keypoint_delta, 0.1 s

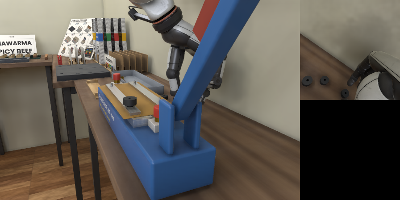R 104 172 546, 0 100 0, 93 0 36, 20, tips 21 38 176, 22 96 178, 9 62 105, -14 57 94, -30 56 85. Base. Camera 205, 0 31 95, 100 0 0

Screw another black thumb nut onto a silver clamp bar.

R500504499504500502496500499t499501500i500499500m500500500r500500499l500500500 B500500500
